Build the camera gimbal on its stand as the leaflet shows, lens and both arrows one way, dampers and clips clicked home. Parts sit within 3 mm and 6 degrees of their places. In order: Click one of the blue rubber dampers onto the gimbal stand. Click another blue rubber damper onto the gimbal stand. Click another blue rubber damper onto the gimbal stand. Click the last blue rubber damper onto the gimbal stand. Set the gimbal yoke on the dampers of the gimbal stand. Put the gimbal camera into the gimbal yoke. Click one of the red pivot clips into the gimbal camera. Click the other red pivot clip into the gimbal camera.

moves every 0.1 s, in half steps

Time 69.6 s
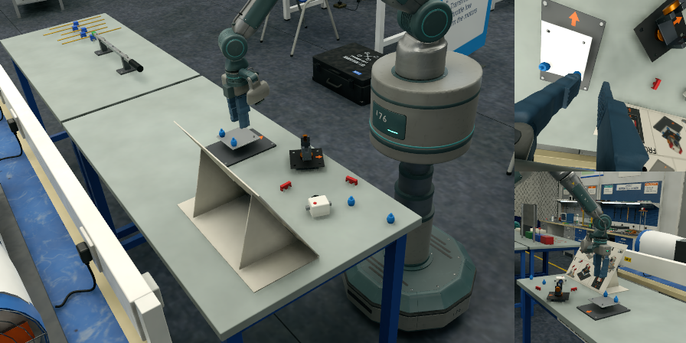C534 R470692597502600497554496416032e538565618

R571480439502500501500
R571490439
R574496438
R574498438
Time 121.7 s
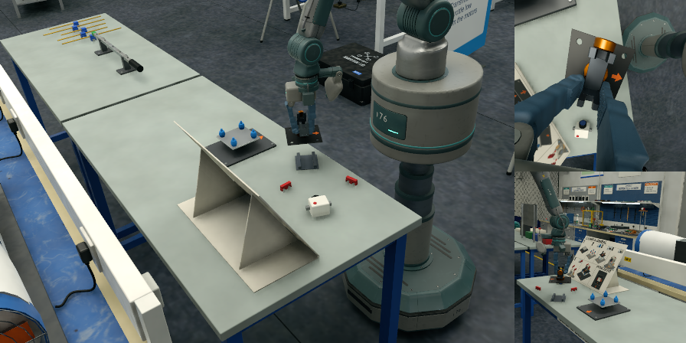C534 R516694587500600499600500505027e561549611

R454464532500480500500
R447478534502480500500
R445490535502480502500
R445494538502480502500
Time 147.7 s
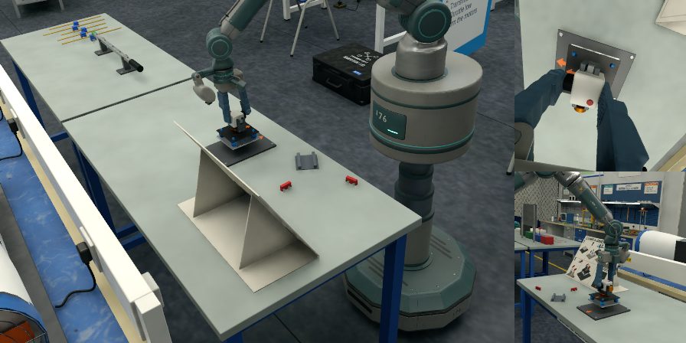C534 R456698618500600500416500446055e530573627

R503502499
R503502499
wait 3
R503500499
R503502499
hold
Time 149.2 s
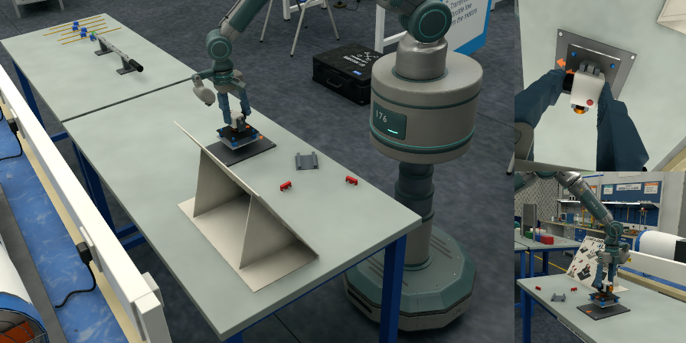C534 R456699618500600500416500446055e529574627

R503498499500500500512
hold
R503496499
R501490498
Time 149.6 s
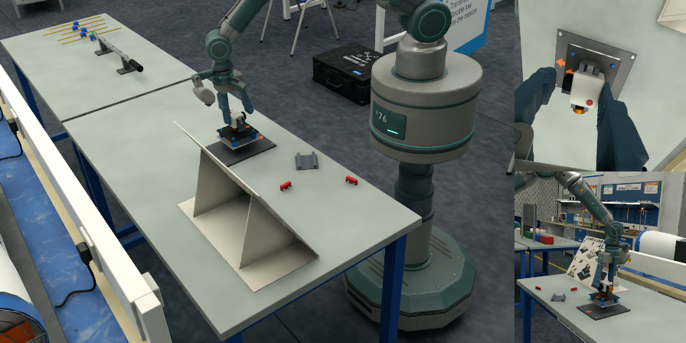C534 R456699618500600500416501446067e529574627

R499482497
R501472498
R503464499
R503454499
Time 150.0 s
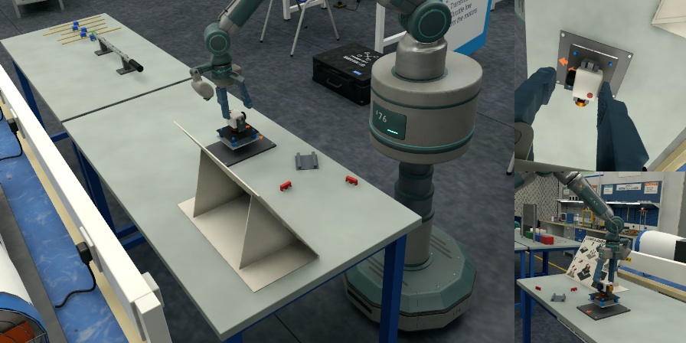C534 R456693617500600500416500446067e531571627

R503452499
R503468499
hold
hold
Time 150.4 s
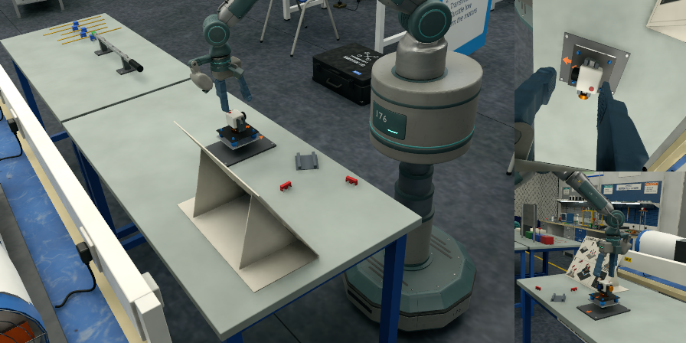C534 R456688617500600500416500446067e534568627

hold
R507492497
R511488493
R523486486
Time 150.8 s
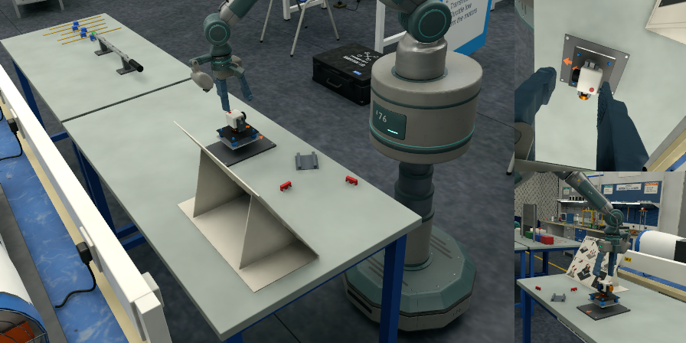C534 R457686616500600500416500446067e534567627

R533484478500496500497
R545486470499484502500
R557490463500472500496
R562494461500466500500
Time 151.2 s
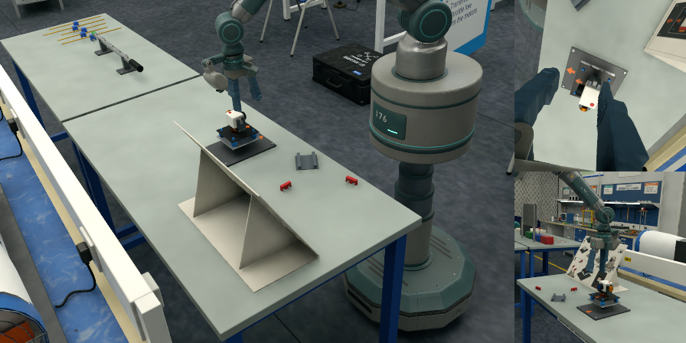C534 R467684610500600500425500434063e540562624

R561496459500464500500
R561498458500464500500
R559500458499464499496
R561502458499464498500
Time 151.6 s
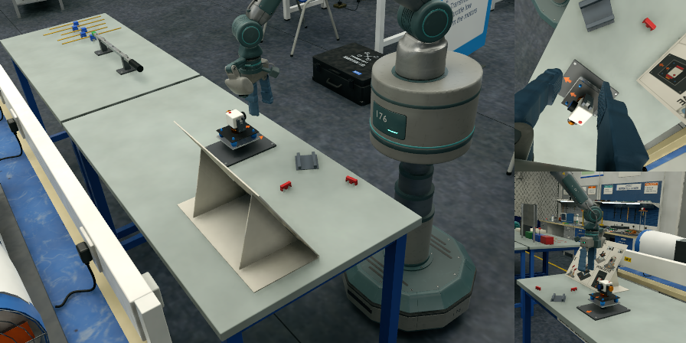C534 R480685601499600500445500416059e547556620

R560506457500464500500
R559508459500466500500
R560510460499466498500
R559512461499464498500
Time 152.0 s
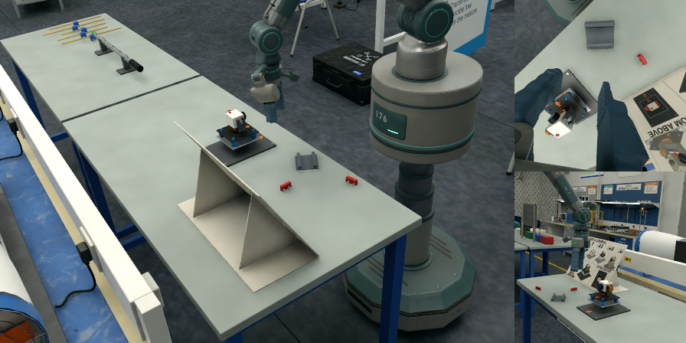C534 R492687592500600500470500405059e553553615

R560512461500464500496
R560512462500464500500
R559512461500466498494
R557514462500466498500
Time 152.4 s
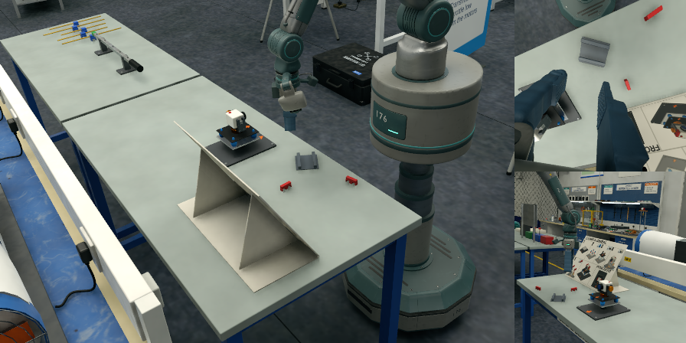C534 R505691583500600500496500400053e557551610

R557514462500464500500
R558514462500464500500
R559512462498464500497
R558514461498466500500
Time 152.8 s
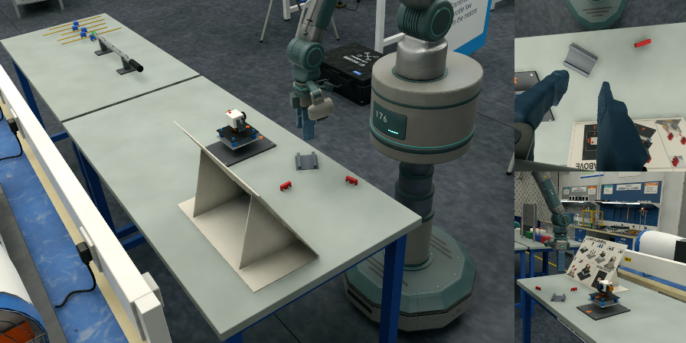C534 R517694574499600500523500403050e562551605

R559514461500466498500
R560514462501464498500
R559514463498464499500
R559514462498464499500
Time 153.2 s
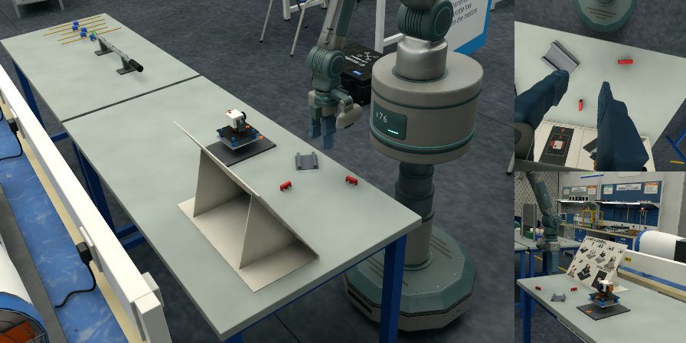C534 R530698566499600500549501413050e566551598

R559516463498464499497
R555522463498466499500
R553528466498468499500
R545540472500476500500
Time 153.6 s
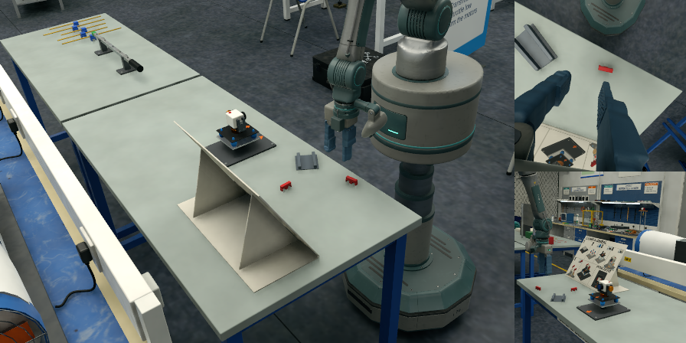C534 R541704557499600500569500428047e570553590

R537548477500486500500
R527546484
R517538492
R510526496
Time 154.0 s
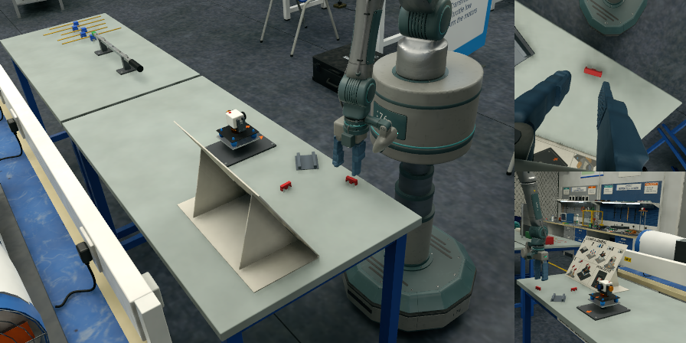C534 R546714554500600501572501430047e568560582

R507514499
R503504500
hold
hold
hold
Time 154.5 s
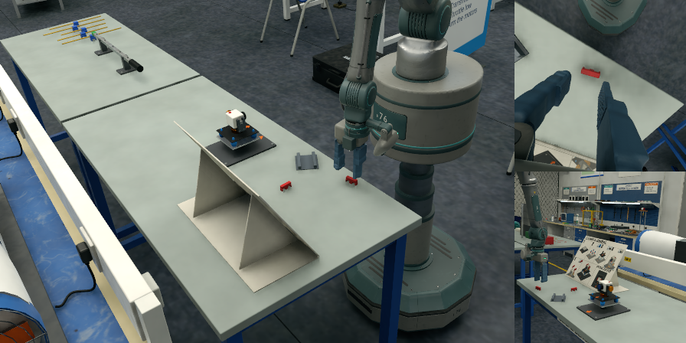C534 R547715553500600500572500430047e568561580

hold
R500498506
R499498507
hold
hold
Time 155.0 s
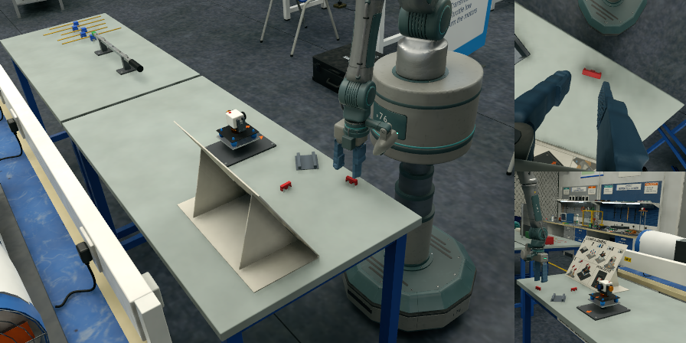C534 R547715554500600500572500430047e567561580

hold
R501500501
R501502501
R501506501
R501512501
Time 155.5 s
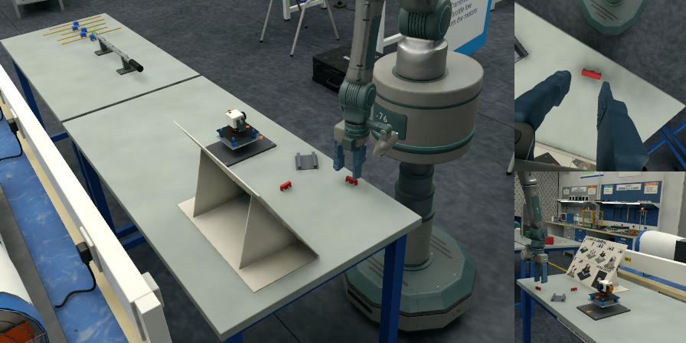C534 R547716554500600500572500430047e567562580

R501516501
R503520503
R503522503499498499500
R501520504
